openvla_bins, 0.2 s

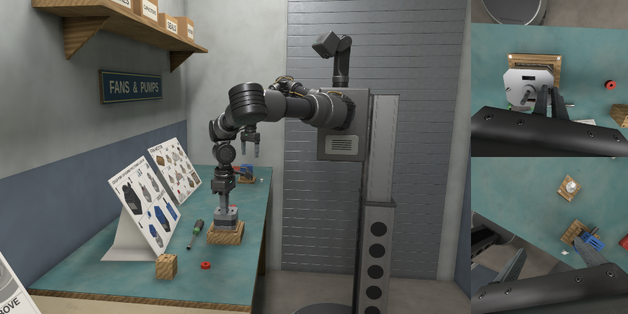R 79 -16 2014, -1 98 19, -63 -15 76, 94. L -39 190 1304, 0 98 19, -32 18 -93, 9. Base. Camera 1344, 0 -98 -19

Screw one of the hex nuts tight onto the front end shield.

128 128 128 128 128 128 217 128 128 128 129 208 144 1 128 128 128
